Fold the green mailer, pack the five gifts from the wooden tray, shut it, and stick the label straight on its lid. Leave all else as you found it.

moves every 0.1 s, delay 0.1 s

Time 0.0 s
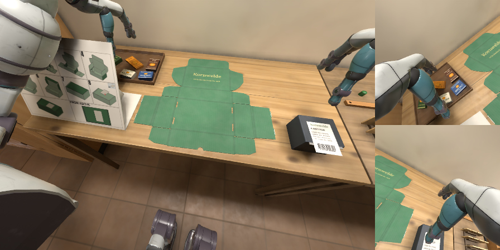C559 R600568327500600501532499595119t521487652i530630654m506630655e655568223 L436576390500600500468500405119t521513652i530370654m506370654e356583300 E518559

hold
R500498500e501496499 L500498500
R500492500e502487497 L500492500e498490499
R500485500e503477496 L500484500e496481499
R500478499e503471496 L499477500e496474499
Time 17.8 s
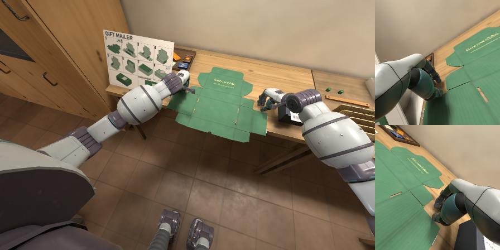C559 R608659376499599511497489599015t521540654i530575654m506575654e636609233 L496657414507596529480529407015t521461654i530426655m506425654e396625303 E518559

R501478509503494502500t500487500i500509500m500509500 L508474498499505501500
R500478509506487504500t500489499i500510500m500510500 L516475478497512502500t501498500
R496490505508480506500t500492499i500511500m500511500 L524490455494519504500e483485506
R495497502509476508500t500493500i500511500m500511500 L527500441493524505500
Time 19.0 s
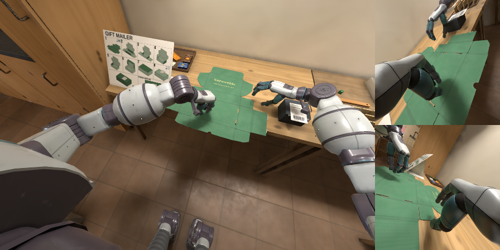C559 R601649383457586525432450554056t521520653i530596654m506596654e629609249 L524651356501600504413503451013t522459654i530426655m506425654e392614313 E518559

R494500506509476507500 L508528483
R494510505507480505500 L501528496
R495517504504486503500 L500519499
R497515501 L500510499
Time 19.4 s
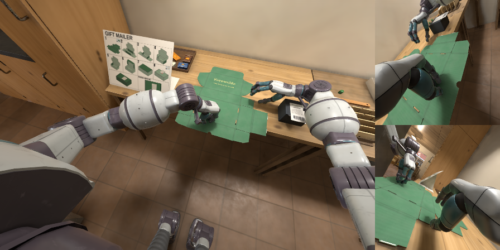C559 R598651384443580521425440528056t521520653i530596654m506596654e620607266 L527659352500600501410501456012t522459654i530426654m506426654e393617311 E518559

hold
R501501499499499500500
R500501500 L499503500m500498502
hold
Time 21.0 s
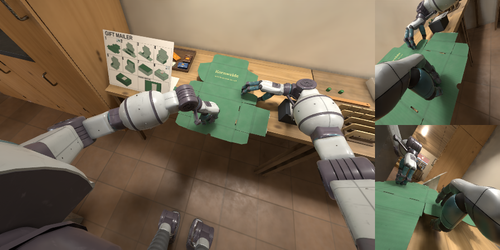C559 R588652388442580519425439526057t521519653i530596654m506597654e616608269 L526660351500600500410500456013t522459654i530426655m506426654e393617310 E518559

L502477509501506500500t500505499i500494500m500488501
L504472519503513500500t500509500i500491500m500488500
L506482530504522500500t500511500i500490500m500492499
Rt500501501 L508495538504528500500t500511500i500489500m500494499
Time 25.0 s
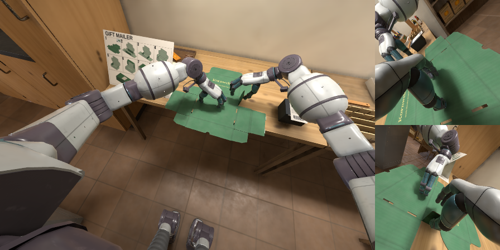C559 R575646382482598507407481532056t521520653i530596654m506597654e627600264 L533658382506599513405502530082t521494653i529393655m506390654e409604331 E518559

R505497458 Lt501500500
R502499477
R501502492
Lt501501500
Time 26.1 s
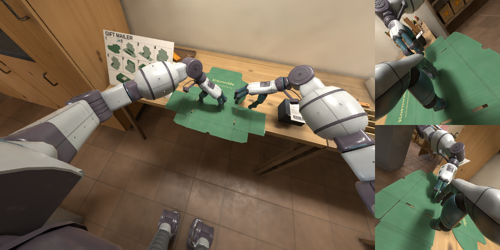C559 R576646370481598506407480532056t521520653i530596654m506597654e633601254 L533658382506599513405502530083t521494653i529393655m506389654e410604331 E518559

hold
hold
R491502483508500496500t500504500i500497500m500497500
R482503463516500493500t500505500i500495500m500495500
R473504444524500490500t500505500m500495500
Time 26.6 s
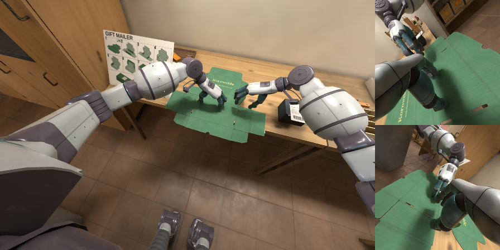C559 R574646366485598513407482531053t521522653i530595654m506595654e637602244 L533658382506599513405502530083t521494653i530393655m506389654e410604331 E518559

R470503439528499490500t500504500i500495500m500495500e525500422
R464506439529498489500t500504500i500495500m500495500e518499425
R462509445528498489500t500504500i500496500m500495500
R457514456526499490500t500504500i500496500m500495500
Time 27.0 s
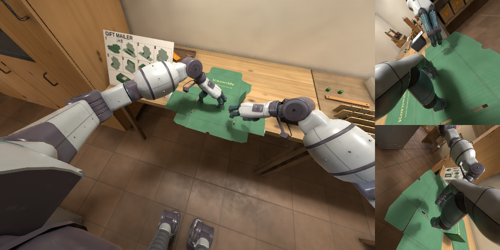C559 R562647345500588548404487524041t521527653i530588654m506588654e643603216 L533658383506599513405502530083t520494653i529393655m506389654e409604331 E518559

R454519468525499492500t500505500i500496500m500495500
R451523476524498492500t500505500i500496500m500495500
R450525480524499491500t500505500i500496500m500495500
R449528482524500490500t500505500i500496500m500495500e436559453
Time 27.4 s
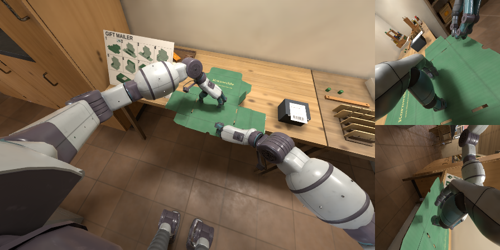C559 R544654333509566575402492518030t521533654i530583654m506582654e631620198 L533658382506599513405502530083t520494653i529393655m506389654e409604331 E518559

R448532485522500491500t500505500i500496500m500495500e428556453
R451536491519500492500t500505500i500495500m500495500e427547460
R463537503512500495500t500505500i500495500m500495500
R476536515505500497500t500505500i500495500m500495500
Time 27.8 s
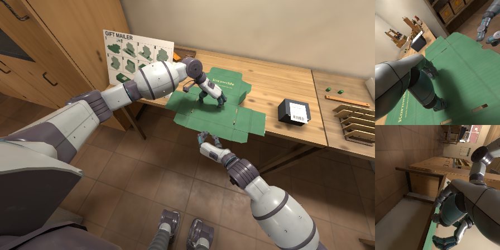C559 R524665328515540590401499517017t521539654i530578655m506575654e604638184 L533658382506599513405502530083t520494653i529393655m506389654e410604331 E518559

R494522526t500505500i500495500m500495500
R504504528499500500500t500505500i500495500m500495500
R507485519496500501500t500505500i500495500m500495500
R503472507494500501500t500505500i500495500m500495500
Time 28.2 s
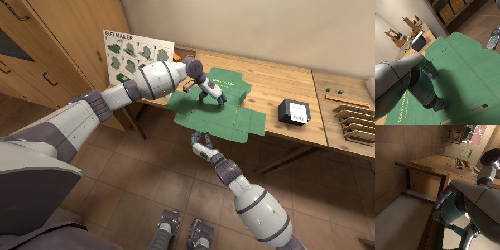C559 R521671337516538591401500517005t522545654i530571655m506569655e603640192 L533658382506599513405502530083t521494653i530393655m506389654e409604331 E518559

R501465503493500501500t500506500i500495500m500496500
R502463507492500502500t500503499i500498499m500498499
R505464514491499502500t501512496i500492497m500494497
R507467521489499502500t502521492i499486495m500491496e517490542
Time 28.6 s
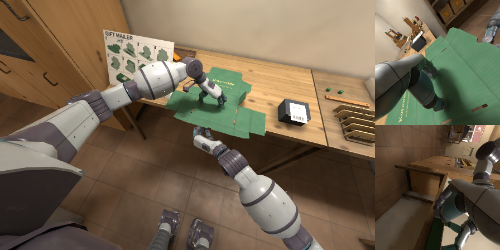C559 R522658339515547587401500517000t522550653i530567654m506566655e610637202 L533657382507599513405502530083t521494653i529393655m506389654e410604331 E518559

R510473528487500502500t503527489i499481493m500489495e514489549
R511479533486500503500i499482492 L499513499
R513487537485500503500t504523490i500483492m501494497
R514495539484500503500t503519492i500485494m501496498
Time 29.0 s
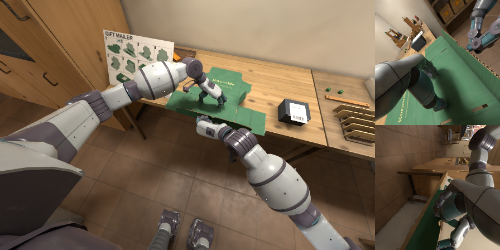C559 R525648348513562577401500516000t520554652i529565654m506561653e615632222 L533658382506599513405502530083t520494653i529392655m506389654e410604331 E518559

R513504537485500503500t504522490i499483493m501495497
R511509533487500502500t503524490
R508510521492500501500t504523490
R503505508t504524489i501482492m500494497
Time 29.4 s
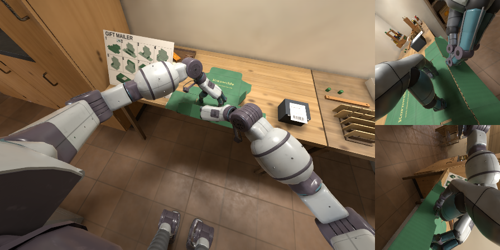C559 R530650361511576564401500516000t520554652i528566655m506561653e616627237 L533658382506599513405502530083t520494653i529392655m506389654e409604331 E518559

R497499490504500500500t504523490m500494497
R492496476510500499500
R489501466515501498500t504523490
R489505463516501497500e491519445
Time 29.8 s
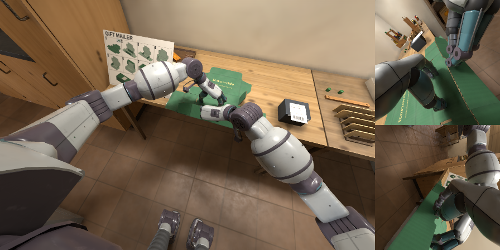C559 R528648355511571570401499516000t521555652i531565654m506561653e616630227 L533658382506599513405502530083t520494653i529392655m506389654e409604331 E518559

R494505464511501498500e494513449
R503498469504501500500e504502463
R520482483491502504500t503522490e521484495
R532468495480502506500e533471523
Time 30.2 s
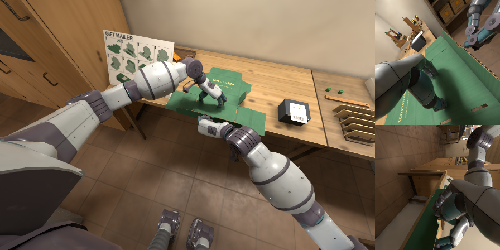C559 R527647342513562577402499518000t521555652i531565654m506561653e618631214 L533658382506599513405502530083t520494653i529392655m506389654e410604331 E518559

R534463503477502506500t503523490
R527472503480502505500
R516484502488501503500
hold
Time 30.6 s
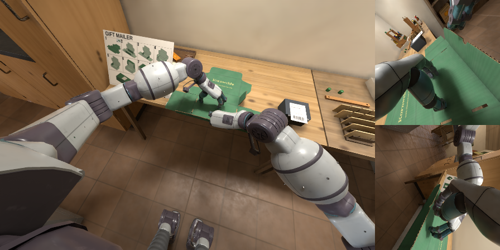C559 R538635340510581558402496522000t521555652i531565654m506561653e628620224 L533658382506599513405502530083t520494653i529392655m506389654e409604331 E518559

R501501501498500501500
hold
hold
hold
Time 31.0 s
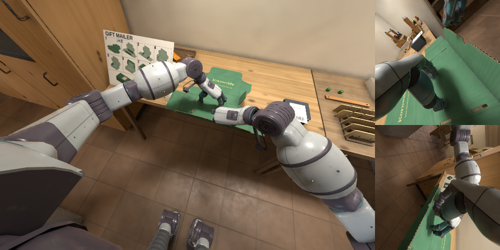C559 R539634340509582556402496521000t521555652i531565654m506561653e628620224 L533658382506599513405502530083t520494653i529392655m506389654e409604331 E518559

hold
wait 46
R517499513490501502500t503522491i498484493m501495498
R533497526480502505500t502511495i499493496m500502499
R549494539472503508500t501491500i500507499m500512501
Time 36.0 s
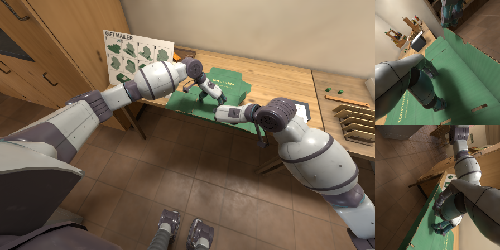C559 R545634345507589545403496523000t521555652i531566654m506562653e631616231 L533658382506599513405502530083t520494653i529392655m506389654e410604331 E518559

R553496544468503509500t501484501i500514500m500516502
R554496550468503509500t500481502m500512501
R549498553471502508500t500486501i499510501m500510500
R540501555475502506500m500506500
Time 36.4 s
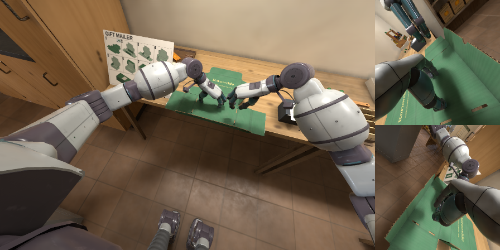C559 R565633361495600505405494529022t522536653i531580654m506578654e630606253 L533658382506599513405502530083t520494653i529392655m506389654e409604331 E518559

R533504556480502505500
R527506553483502503500
R524507548486502502500
R521507544488501502500
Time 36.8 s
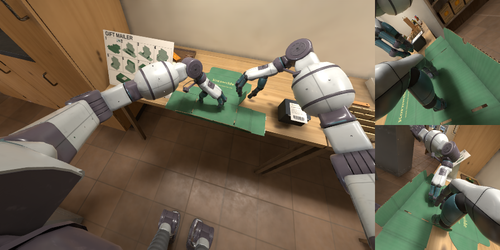C559 R577634380487597480406495533028t522534653i530582655m506582654e619597277 L533658382506599513405502530083t520494653i529392655m506389654e409604331 E518559

R518516536490501501500 L499512500
R513528528492501500500 L499514500
R508536517 L499516500
R504536509499500499500 L499517500
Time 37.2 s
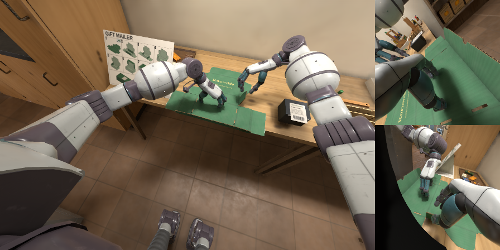C559 R582642391484594469406495534028t522534653i530582655m506582654e607589294 L533658382506599513405502530083t520494653i530392655m506389654e410604331 E518559

R502527503 L499518500
hold
R501504502
hold
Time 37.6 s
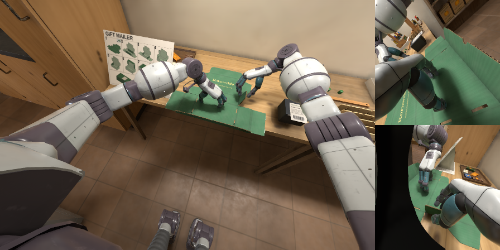C559 R583648391485594469406496534028t522534653i530582655m506582654e604590295 L533658383506599513405502530084t520495653i529392655m506389654e410604331 E518559

hold
L499518500
hold
R501503503
R501503504
hold
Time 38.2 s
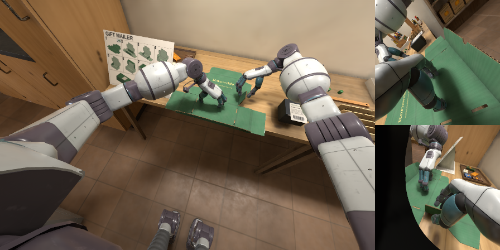C559 R583649391485594469406496534028t522534653i530582655m506582654e605590295 L533658383506599513405502530084t520495653i529392655m506389654e410604331 E518559

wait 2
Rt500502500i500498500m500498500
Rt500505500i500495500m500495500
Ri500495500
Rt499504500i500495500m500495500
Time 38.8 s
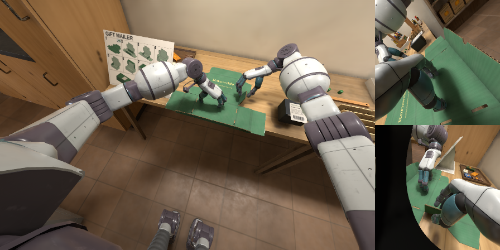C559 R583649391485594469406496534021t522537653i530578655m506579654e604590295 L533658383506599513405502530084t520495653i529392655m506389654e410604331 E518559

Rt499503500i500495500m500495500
Rt500503500i500495500m500495500
Rt500503500i500494500m500495500
Rt500504500i500494500m500495500
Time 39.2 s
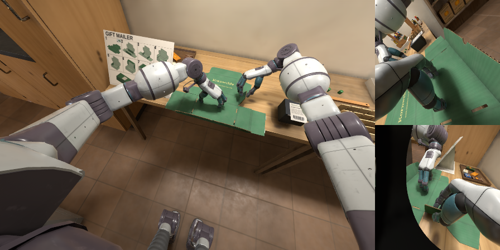C559 R583649391485594469406496534012t521540653i530573655m506573654e604590295 L533658383506599513405502530084t520495653i529392655m506389654e410604331 E518559

Ri500494500m500495500
Rt500504500i500495500m500495500
Rt500504500m500496500
Rt500504499i500496498m500499499
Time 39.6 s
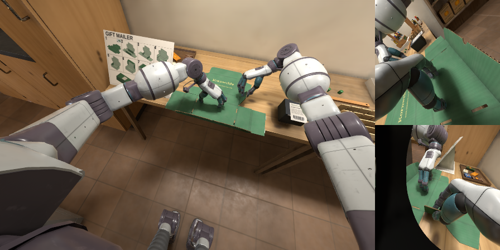C559 R583649392485594469406496534002t521544653i530566655m506567655e604590295 L533658383506599513405502530084t520495653i529392655m506389654e410604331 E518559

Rt501512496i499492496m500497497
Rt502519493i499488495m500494496
Rt502519493i499487495m500493497
Rt502519493i499486495m501492497
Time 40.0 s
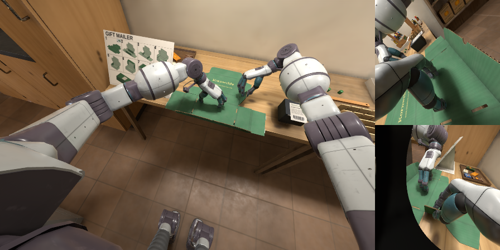C559 R583649391485594469406496534000t521546653i530565654m506567654e604590295 L533658383506599513405502530084t520495653i529392655m506389654e410604331 E518559

hold
R501502502
R499500501501500499500
R494497497507500497500
R490494491514500495500
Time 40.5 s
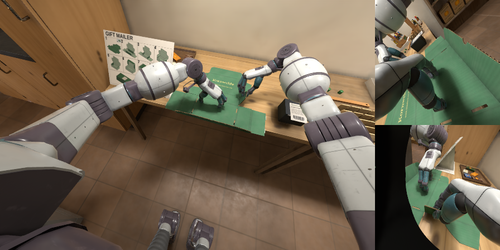C559 R582648391486594470406496534000t521546653i529564655m506566654e607592292 L533658382506599513405502530084t520495653i529392655m506389654e410604331 E518559

R489493486518500494500e535525453
R490494483518500494500
R491496482518500495500
R491499481518500495500
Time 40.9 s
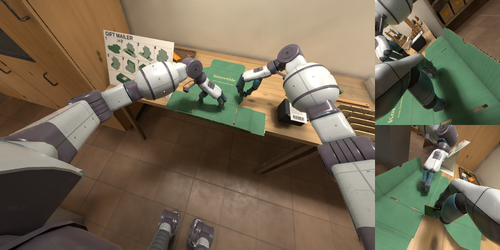C559 R579646388494599491406497534000t521546653i529564655m507565654e616599278 L533658383506599513405502530084t520495653i530392655m506389654e410604331 E518559

R492501480518500495500
R493503479518499495500
R493506479518499495500
R493508480518500495500t504519493m500495498
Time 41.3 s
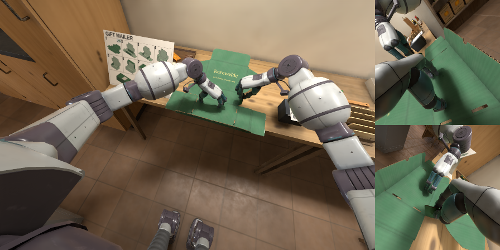C559 R576644380504598521405497533000t520547652i529564655m507565654e627608256 L533658383506599513405502530084t520495653i530392655m506389654e410604331 E518559

R493510481517500495500
R493513481517500495500
R493516482517499494500
R494518482518500494500
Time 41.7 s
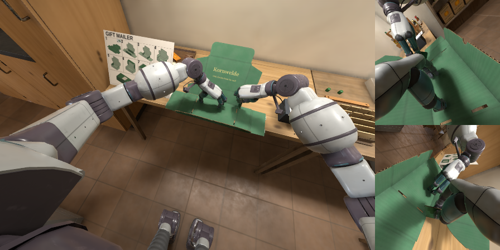C559 R574646374512589545405497532000t520547652i529564655m506565654e630614239 L533658383506599513405502530084t520495653i529392655m506389654e410604331 E518559

R495521483518500494500
R494523484515500496500
R495521492505502500500
R496518500494504504500
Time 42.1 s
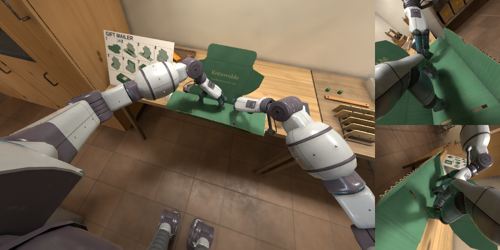C559 R571651368518574564405496531000t520547652i529564655m506565654e630619225 L533658383507599513405502530084t519495653i529392655m506389654e410604332 E518559

R498514507486505507500
R499513510483505509500
R499514511481505510500
R499516512481505509500
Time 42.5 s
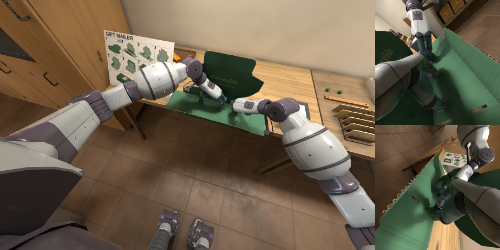C559 R570653368514585550408493538000t520547652i529564655m506565654e628619232 L533658383507599513405502530084t519495653i529392655m506389654e410605332 E518559

R498518512482505509500
R498520511484505508500
R498524509489504506500
R499526507494502504500
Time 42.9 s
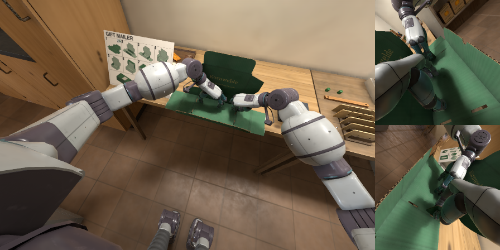C559 R569656370507595530412492547000t520545652i529562654m506564653e625619241 L533658383507599513405502530084t519495653i529392655m506389654e410605332 E518559

R499522504498500503500
R500515503501499505500
R501514502504499510500
R502514502506500515500
